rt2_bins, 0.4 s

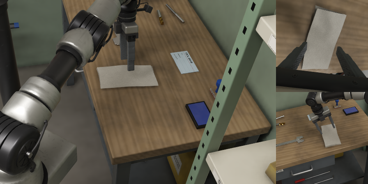R -10 644 884, 20 -19 -96, 67 -69 28, 85. Camera 458 -349 1868, -26 64 -72, 88 47 9

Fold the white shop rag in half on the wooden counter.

0 136 99 172 150 145 129 0
